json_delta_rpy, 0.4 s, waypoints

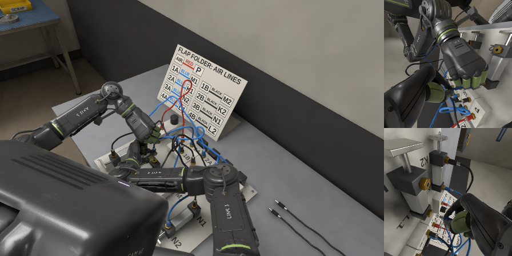R 536 75 99, 67 -58 -45, 66 75 1, 0, tips 12 38 123, 17 53 124, 6 45 62, -10 44 56, -22 42 51. L 543 56 168, 35 -53 -78, 83 55 0, 0, tips 16 -40 125, 17 -52 126, 6 -45 63, -10 -43 55, -22 -42 51. Base. Camera -16 -129 826, 70 8 -71, 17 -98 6

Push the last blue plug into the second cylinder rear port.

{"right": {"position": {"x": -0.2, "y": -1.6, "z": -7.7}, "rotation": {"roll": 0.0, "pitch": 0.8, "yaw": 0.1}, "thumb": {"thumb_x": 6.1, "thumb_y": 26.7, "thumb_z": -12.2}, "index": {"index_x": 4.7, "index_y": -24.0, "index_z": -12.4}, "middle": {"middle_x": 0.0, "middle_y": 0.1, "middle_z": 0.0}, "ring": {"ring_x": -0.1, "ring_y": 0.2, "ring_z": -0.2}, "little": {"little_x": -0.3, "little_y": 0.0, "little_z": 0.3}}, "left": {"position": {"x": -3.7, "y": 1.8, "z": 10.0}, "rotation": {"roll": -0.6, "pitch": -0.3, "yaw": -0.5}, "thumb": {"thumb_x": 3.6, "thumb_y": -35.2, "thumb_z": -18.1}, "index": {"index_x": 6.3, "index_y": 32.4, "index_z": -17.8}, "middle": {"middle_x": 0.0, "middle_y": 0.2, "middle_z": 0.1}, "ring": {"ring_x": -0.1, "ring_y": -0.3, "ring_z": -0.1}, "little": {"little_x": 0.4, "little_y": 0.2, "little_z": 0.5}}, "base": {"forward": -0.1, "left": -0.1, "turn_left": 0.0}}
